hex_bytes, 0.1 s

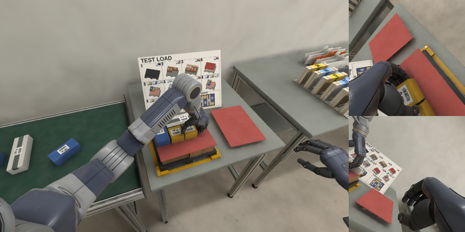R 406 472 270, -22 71 67, -22 -71 67, 23, tips 15 28 125, 21 65 126, 4 65 125, -12 66 121, -28 67 110. L 67 527 415, -36 93 1, -89 -34 -32, 57, tips 15 -11 124, 21 -83 125, 4 -83 125, -12 -84 122, -28 -85 109. Base. Camera 644, 0 73 69, 100 0 0

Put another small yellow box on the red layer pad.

800800800800800800C3E8008008008008008008008008008008008008008008007F482E79B7FB8057F534180080D8008008008008007F3800800800800800800800800800800
